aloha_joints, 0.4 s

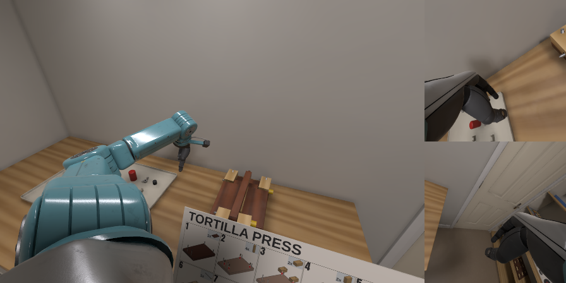R joints 88 44 -46 125 71 -115 65, 419 -201 404, 0 0 -100, 100 0 0, 7, tips 15 31 124, 15 63 125, 7 44 74. L joints -16 66 28 86 41 -85 44, 295 687 120, -29 -9 -95, -43 -88 21, 17, tips 15 -24 125, 15 -69 125, 7 -44 75. Torso joints 394. Base. Head 60 31. Camera 86 78 614, 43 74 -52, 87 -50 0
[-0.282, 1.157, 0.484, 1.494, 0.723, -1.486, 0.767, 0.18, 0.015, -0.024, 0.125, 0.015, -0.069, 0.125, 0.007, -0.044, 0.075, 1.541, 0.775, -0.795, 2.187, 1.244, -2.007, 1.134, 0.07, 0.015, 0.031, 0.124, 0.015, 0.063, 0.125, 0.007, 0.044, 0.074, 0.394, 0.000, 0.000, 0.000, 1.048, 0.545]

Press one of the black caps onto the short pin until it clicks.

[-0.473, 1.042, 0.566, 1.430, 0.431, -1.306, 0.779, 0.18, 0.015, -0.024, 0.124, 0.015, -0.069, 0.125, 0.007, -0.044, 0.074, 1.541, 0.775, -0.796, 2.187, 1.243, -2.007, 1.134, 0.07, 0.015, 0.031, 0.124, 0.015, 0.063, 0.125, 0.007, 0.044, 0.074, 0.394, 0.000, 0.000, 0.000, 1.048, 0.545]
